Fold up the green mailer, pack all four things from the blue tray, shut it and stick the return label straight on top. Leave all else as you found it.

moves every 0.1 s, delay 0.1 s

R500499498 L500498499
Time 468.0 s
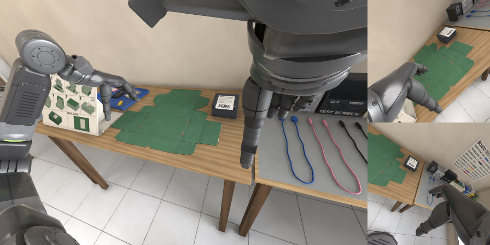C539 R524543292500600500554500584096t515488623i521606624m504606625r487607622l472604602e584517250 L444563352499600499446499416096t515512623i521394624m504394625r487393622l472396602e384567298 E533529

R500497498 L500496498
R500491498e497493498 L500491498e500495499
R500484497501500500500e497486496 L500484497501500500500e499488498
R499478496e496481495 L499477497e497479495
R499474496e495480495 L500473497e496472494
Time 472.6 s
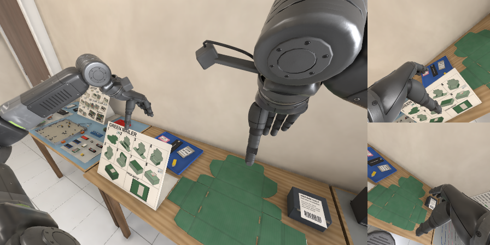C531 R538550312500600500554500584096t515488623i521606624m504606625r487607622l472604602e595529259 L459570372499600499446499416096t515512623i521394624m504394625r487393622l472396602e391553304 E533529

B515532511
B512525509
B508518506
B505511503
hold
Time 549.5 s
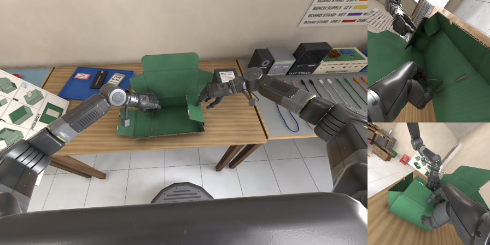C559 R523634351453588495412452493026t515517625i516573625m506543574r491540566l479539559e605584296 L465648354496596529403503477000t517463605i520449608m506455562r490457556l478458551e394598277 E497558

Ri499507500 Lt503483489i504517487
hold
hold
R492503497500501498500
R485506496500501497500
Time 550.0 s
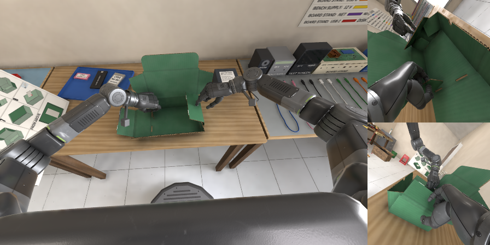C559 R523634351453588496412452493028t515517625i515577625m506543575r491540566l479539559e605585296 L465648354496596529403502477000t517463605i519449608m506455562r490457556l478458551e394598277 E497558

R483510495501501492500 L500501498
R486513496501500487500
R490515497501500483500i500502500
R492517497501500481500
R496519498502500479500i500500501
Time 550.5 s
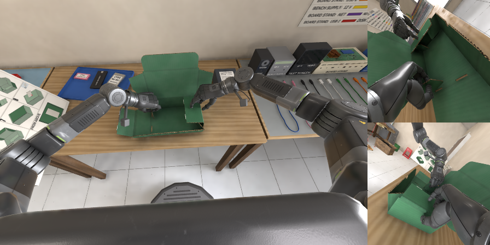C559 R517638351467594497406467493029t515517625i515579625m506543575r491540566l479539559e602581301 L464648355495596529403502477000t517463605i519449608m506455562r490457556l478458551e394598277 E497558

R499521498502500479500i500499501
R501520498501500484500e490488512
Ri501493501
Ri501491501
Ri501490501
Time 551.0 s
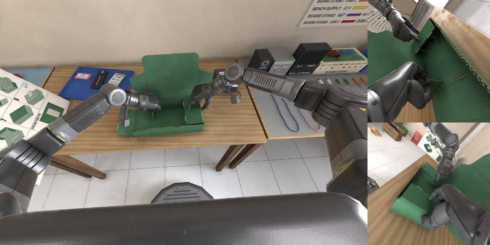C559 R516639351484599500402484493031t515517625i514584625m506543575r491540566l479539559e600575305 L464648355496596529403503477000t517463606i519449608m506455562r490457556l478458551e394598277 E497558

Ri502489500
Ri502487500
Ri502486500
R505517498i502485500
R505514499499500494500i502484500
R506510499499500495500i502483499
R506505499499500496500i503482499 L502501499500500500500
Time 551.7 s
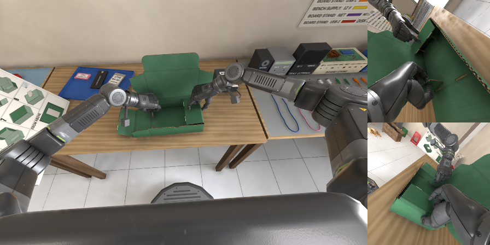C559 R516639351484599499402484493031t515517625i514582626m506543575r491540566l479539559e600575305 L465648355496596529403503477000t517463605i519449608m506455562r490457556l478458551e394598277 E497558

R506501499500500497500i503481498
R506498499500499499500i503480498
R506496499500499500500i502483497
R506495499499500502500t501502499
R504495498t501503499i501493498
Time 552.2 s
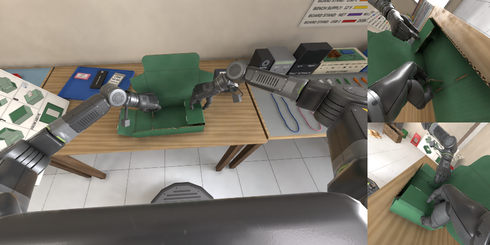C559 R517637350482598499402482493025t515515625i516567625m506543575r491540566l479539559e602575303 L465648354496596529403503477000t517463605i519449608m506455562r490457556l478458551e394598276 E497558

R503497498500500501500i500499499
Ri500502501
Ri499505501
Ri499506501
Rt500499500i499507501
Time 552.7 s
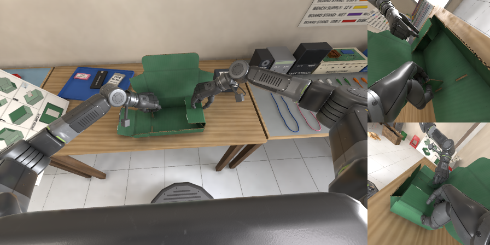C559 R518635350480598498402480493022t515518624i516567624m506543575r491540566l479539559e602575302 L465648354496596529403503477000t517463605i519449608m506455562r490457556l478458551e394598276 E497558

Ri499507501
Ri499507501
Rt500499501i499507501
R500502500500500499500i499505501
R499505500500500498500
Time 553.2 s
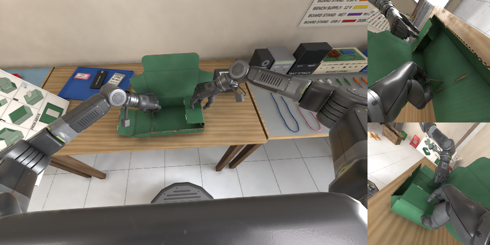C559 R518636350481598498402481493028t515517624i515576625m506543575r491540566l479539559e602575302 L465648354496596529403503477000t517463605i519449608m506455562r490457556l478458551e394598276 E497558

R499507499i499502500
R500509499500500498500
R500511499500500497500
R500513499500500496500
R500499500500500499500 L500500500
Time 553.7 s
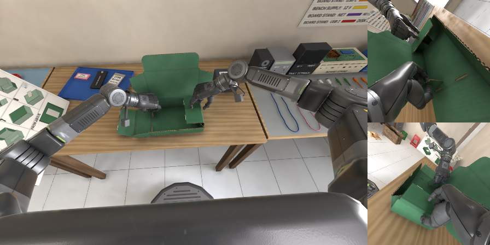C559 R517636350482598498402482492029t515517625i515578625m506543575r491540566l479539559e601576303 L465648355496595529403503477000t517463606i519449608m506455562r490457556l478458551e394598277 E497558

Ri499501501
R500499500i499500501
Ri499499500
hold
Ri500499500
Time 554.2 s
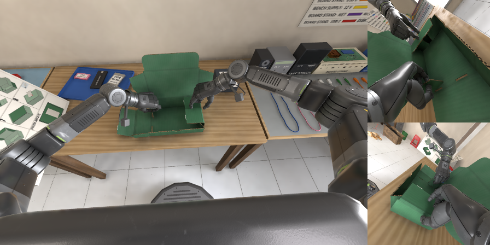C559 R518636350482598498402482492029t515517625i514578626m506543575r491540566l479539559e602575303 L465648354496596529403503477000t517463605i519449608m506455562r490457556l478458551e394598277 E497558

Ri500498500
hold
R501501499500501498500t500497500i500501500
R506501499501504494500t500492500i501508500
R511500499501506492500t500487499i501515499
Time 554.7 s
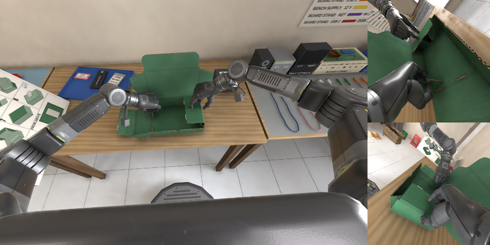C559 R518636350483599498402483493031t515515625i514579626m506543575r491540566l479539559e602574303 L465648354496596529403503477000t517463605i519449608m506455562r490457556l478458551e394598277 E497558

R512499498501509491500t500484500i501521499
R510499496500512492500t500482500i501523497
R508498493500515492500t500484499i501521495
R507498491500517494500t500490498i501515493e511482496 Lt502483490i504517486
R507497490500518496500i500508496
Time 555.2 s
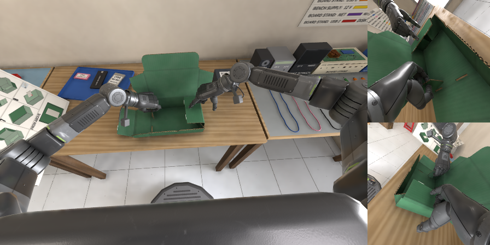C559 R523635348496600501401496513072t515490624i516611622m506543575r491540566l479539559e608567301 L465648354496596529403503477000t517463605i519449608m506455562r490457556l478458551e394598276 E497558

R506497488500520497500i500503498
R502498487499523497500i499500499
R497499486499526497500i499499500
R493500486499527498500i499497501
R491501487500527499500i499496501
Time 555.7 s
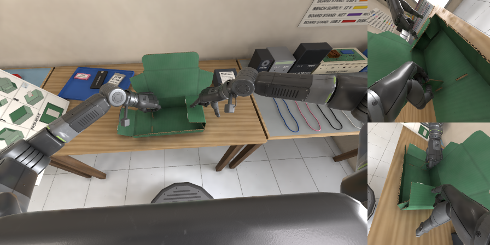C559 R523634342501600500415501553075t515488623i515612621m506543575r491540566l479539559e612563298 L465648355496596529403503477000t517463606i519449608m506455562r490457556l478458551e394598277 E497558

R491502488500527499500i500495501
R491503489500528499500i500496501
R490503490501528500500i500496501
R490504490502527500500i500496501
R491505491504526501500i500496501
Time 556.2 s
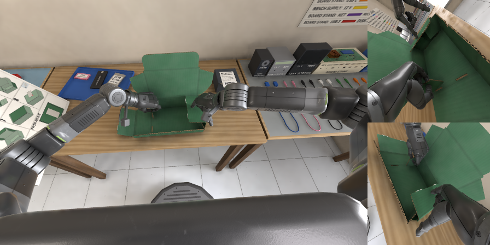C559 R518634338500600503447498585073t515488623i515607623m506543575r491540566l479539559e608572299 L465648355496596529403503477000t517463606i519449608m506455562r490457556l478458551e394598277 E497558

R492507492506524502500e482524505
R495511493512518504500i500497501e488526498
R498513494516510505500
R500511495512504504500
Ri500498501
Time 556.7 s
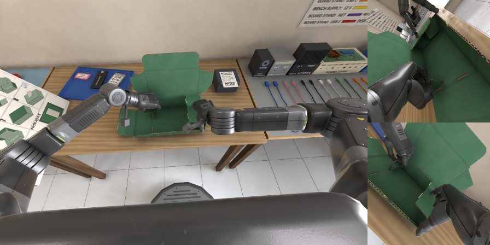C559 R515637336495597522471478593073t515487622i515605624m506543575r491540566l479539559e604584297 L465648355496596529403503477000t517463606i519449608m506455562r490457556l478458551e394598277 E497558

hold
R502503500499501499500t500502501
hold
hold
R501503502501499500500t500503501i500494502
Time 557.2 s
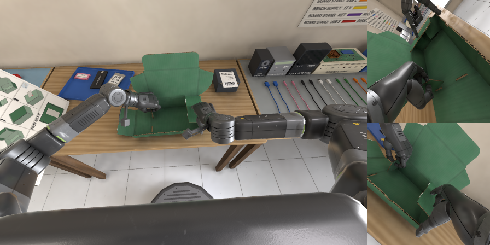C559 R515638336494597524472475593073t515487623i515606623m506543575r491540566l479539559e604584297 L465648355496596529403503477000t517463606i519449608m506455562r490457556l478458551e394598277 E497558

R501504504502497500500i500489502
R502504505503496500500t500515504i500488504m500500498r500500499l500500499
R502503505503496500500t500529505i500476504m501500497r500500497l500500497
R502503503502497500500t501540503i502465503m501500497l501500497
R501502501501499500500i502469501m500500497r500500497
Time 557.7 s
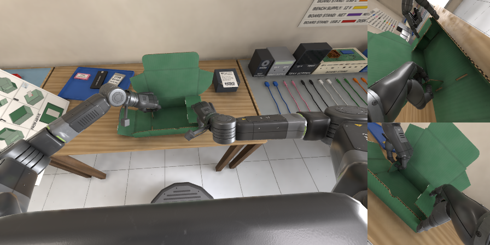C559 R515638338492595529467470590048t515504627i515590628m506543572r491540564l478539557e606584295 L465648355496596529403503477000t517463606i519449608m506455562r490457556l478458551e394598277 E497558

Rt502526497i502476498m500500497r500500497l501501498
R500501501t503528491i502478493m500500497l500500498 L501500499
Rt502522491i501482492m500500497r499500497l500500498
Rt502527492i502477492m500500497r499500497l500500498
Rt500514498i500489498m500500497l500501498
